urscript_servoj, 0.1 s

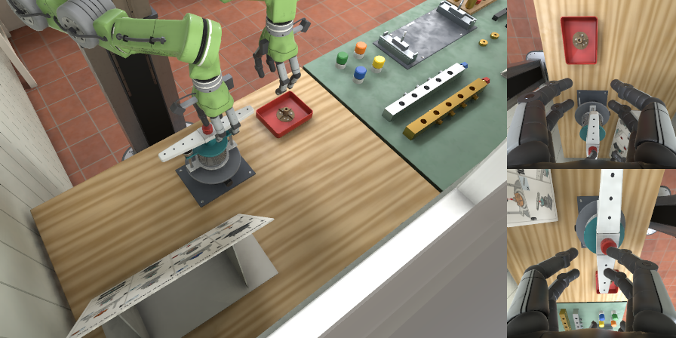R joints -23 10 74 25 131 138 -28, 544 15 240, 0 7 -100, -100 0 0, 41, tips 19 -27 147, 18 30 148, -18 27 147, -18 -28 146. L joints 2 -14 90 40 114 155 -68, 506 212 249, 0 0 -100, 100 0 0, 55, tips 18 36 147, 18 -36 146, -18 -36 146, -18 35 146. Torso joints 847. Base. Camera 1019 -218 901, -43 30 -85, 58 82 0
servoj([-0.3986, 0.1705, 1.2945, 0.4444, 2.2944, 2.4077, -0.4963]) # right
rq_move(172) # right
set_thumb([0.019, -0.027, 0.147]) # right
set_index([0.018, 0.030, 0.148]) # right
set_middle([-0.018, 0.027, 0.147]) # right
set_ring([-0.018, -0.028, 0.146]) # right
servoj([0.0322, -0.2478, 1.5649, 0.7025, 1.9876, 2.7058, -1.1898]) # left
rq_move(143) # left
set_thumb([0.018, 0.036, 0.147]) # left
set_index([0.018, -0.036, 0.146]) # left
set_middle([-0.018, -0.036, 0.146]) # left
set_ring([-0.018, 0.035, 0.146]) # left
set_torso([0.847])
set_base([0.000, 0.000, 0.0000])

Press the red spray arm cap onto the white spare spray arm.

servoj([-0.3987, 0.1671, 1.2961, 0.4491, 2.2973, 2.4060, -0.4950]) # right
rq_move(177) # right
set_index([0.018, 0.028, 0.147]) # right
set_middle([-0.018, 0.028, 0.147]) # right
servoj([0.0326, -0.2496, 1.5647, 0.7041, 1.9880, 2.7053, -1.1897]) # left
rq_move(142) # left
set_base([0.000, 0.000, -0.0002])
